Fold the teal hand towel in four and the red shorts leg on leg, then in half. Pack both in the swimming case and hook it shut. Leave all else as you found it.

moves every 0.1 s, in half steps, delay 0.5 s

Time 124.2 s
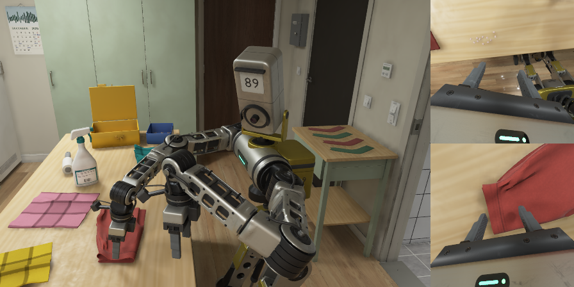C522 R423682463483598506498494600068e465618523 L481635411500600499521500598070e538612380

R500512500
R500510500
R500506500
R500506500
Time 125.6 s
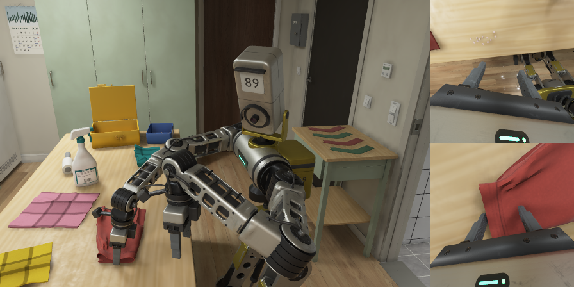C522 R423687462483598505498494600067e465621523 L481635411500600499521501598070e538612380

R500506502502502500500
R500504502504502501490
R500504502504500501490
R500506502502500500495
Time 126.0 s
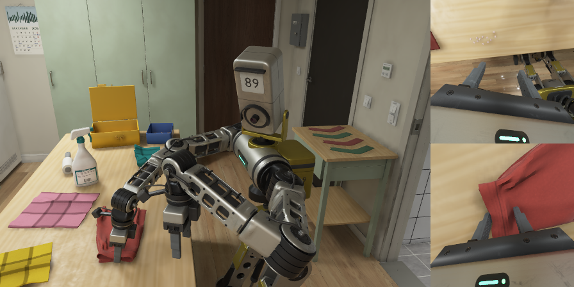C522 R423687463482598507498492600043e466621522 L481635411500600499521501598070e538612380

R500506502502500498500
hold
hold
hold
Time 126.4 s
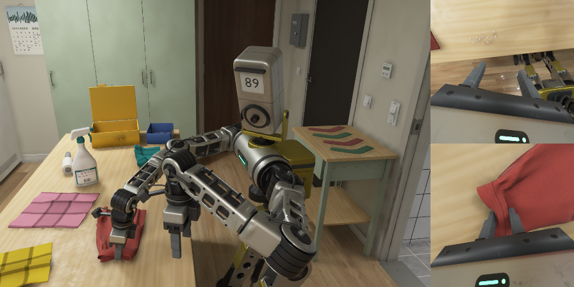C522 R423687463482598510498490599029e466621521 L481635411500600499521501598070e538612380

R500506500500500500493
hold
hold
hold
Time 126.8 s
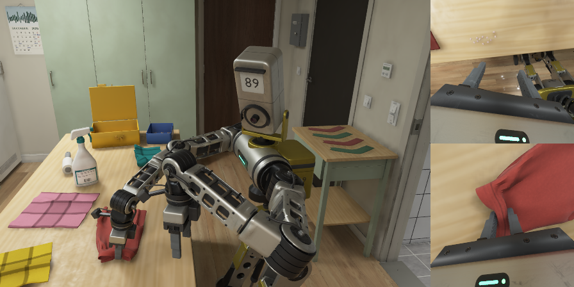C522 R423687463482598511498489599024e467621520 L481635411500600499521501598070e538612380

R500504500500500500493
hold
R500506498498500500494
R500506498498500500494
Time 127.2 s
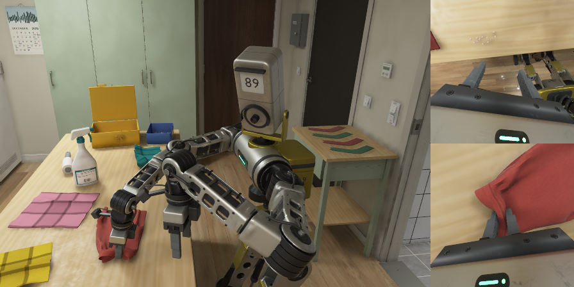C522 R423687463482598511498488599018e467621520 L481635411500600499521501598070e538612380

hold
hold
R500506500500500498495
hold
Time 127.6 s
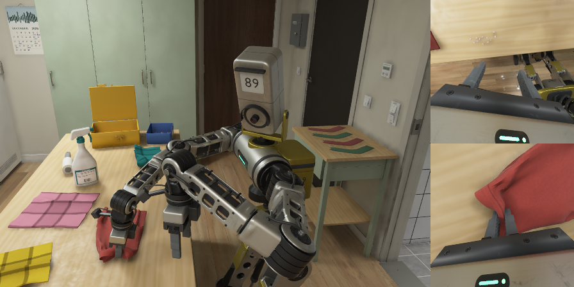C522 R423687464482598511498488599009e467621520 L481635411500600499521501598070e538612380

R500506498498500500500
hold
hold
hold
R502492502498500500500
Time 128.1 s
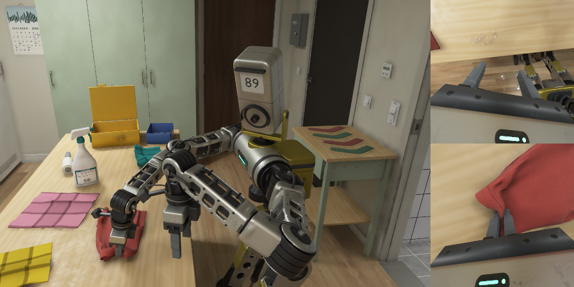C522 R423687464482598512498488599009e467621519 L481635411500600499521501598070e538612380

R501476506494500499500
R498468510492500500500
R499466514492500500500
R501468516492500498500
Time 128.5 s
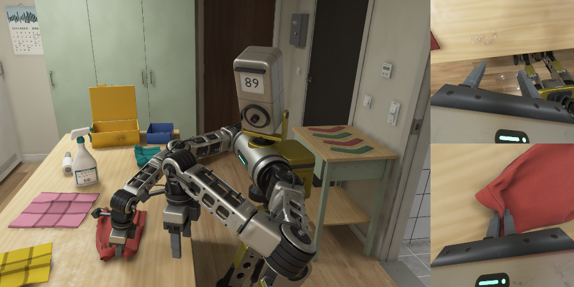C522 R423687464482598511498488599009e467621520 L481635411500600499521501598070e538612380

R499470516492500498500
R499472516492500498500
R500472518492500498500
R500474520490500498500
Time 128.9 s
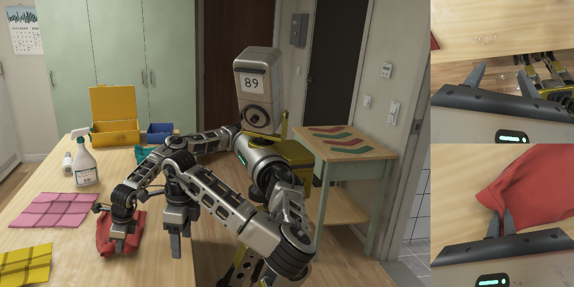C522 R423682465482598507498492600008e463616527 L481635411500600500521500598070e538612380

R500476522490500498500e489478547
R499480526488500498500
R499480528488500500500
R500480533486498497500
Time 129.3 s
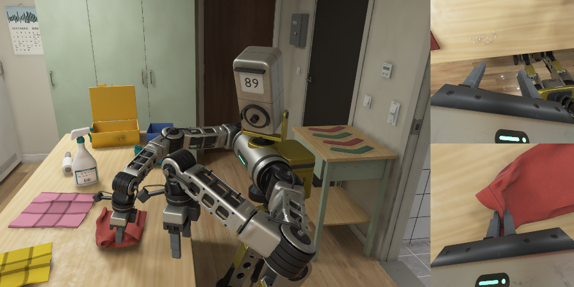C522 R423675469483598501498498600008e459612536 L481635411500600500521500598070e538612380

R502480533486498497500
R501480537486500497500
R499482538484500497500
R500484541484500497500
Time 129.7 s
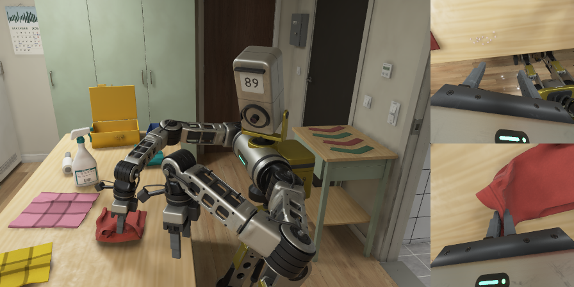C522 R423670474484598493498507600008e456608547 L481635411500600500521500598070e538611380

R501486539486500497500
R499492524490500498500
hold
R500500500
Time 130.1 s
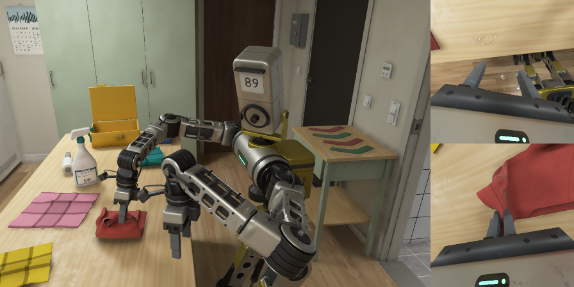C522 R423666482485597483498517598008e455607561 L481635411500600500521500598070e538611380

hold
hold
hold
R500502518492500498500
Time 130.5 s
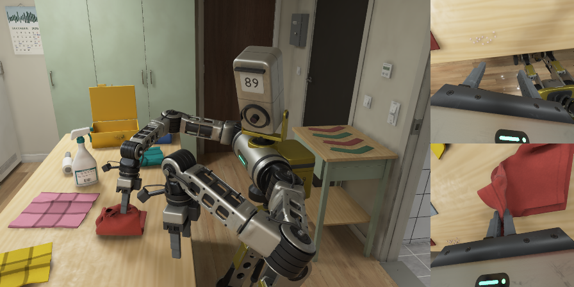C522 R423663489487596474498526596008e455607570 L481635411500600500521500598070e538611380

R499504536484498499500
R497508544480498498500
R500510541482500497500
R501508537482500497500
